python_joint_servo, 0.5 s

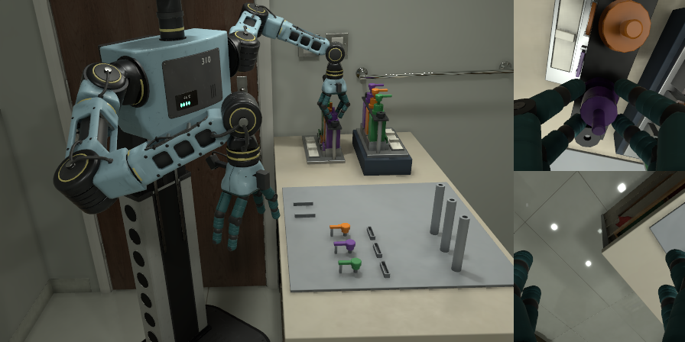R joints 55 45 -44 104 70 -114 -44, 470 -230 247, 0 0 -100, 0 100 0, 112, tips 19 -66 131, 19 66 131, -19 66 131, -19 -66 131. L joints 69 130 -95 102 99 -67 -157, 156 630 171, -1 0 -100, 60 80 -1, 24, tips 19 20 132, 19 -20 131, -19 -20 131, -19 20 131. Torso joints 788. Base. Camera 980 -804 720, -58 69 -43, 78 63 -4
right.servo_j([0.961, 0.778, -0.764, 1.823, 1.217, -1.989, -0.775])
right.gripper.move(0.112)
right.move_thumb(0.019, -0.066, 0.131)
right.move_index(0.019, 0.066, 0.131)
right.move_middle(-0.019, 0.066, 0.131)
right.move_ring(-0.019, -0.066, 0.131)
left.servo_j([1.205, 2.262, -1.660, 1.785, 1.731, -1.166, -2.734])
left.gripper.move(0.024)
left.move_thumb(0.019, 0.020, 0.132)
left.move_index(0.019, -0.020, 0.131)
left.move_middle(-0.019, -0.020, 0.131)
left.move_ring(-0.019, 0.020, 0.131)
torso.move(0.788)
base.move(0.000, 0.000, 0.000)

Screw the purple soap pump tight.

left.servo_j([1.184, 2.266, -1.648, 1.786, 1.748, -1.156, -2.452])
left.gripper.move(0.023)
left.move_thumb(0.019, 0.020, 0.131)
left.move_index(0.019, -0.020, 0.130)
left.move_ring(-0.019, 0.019, 0.131)
